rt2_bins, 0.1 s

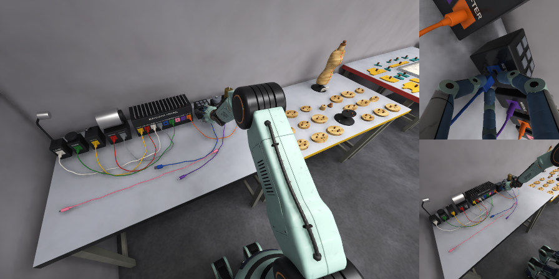R 760 -78 55, 81 2 -59, 34 -83 45, 19, tips 0 -13 146, 20 11 147, -14 9 146. Base. Camera 47 181 681, 62 -24 -75, -37 -93 0

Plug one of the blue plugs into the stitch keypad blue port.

0 128 128 128 128 128 128 247 128 128 128 128 128 128 128 128 128 128 128 128
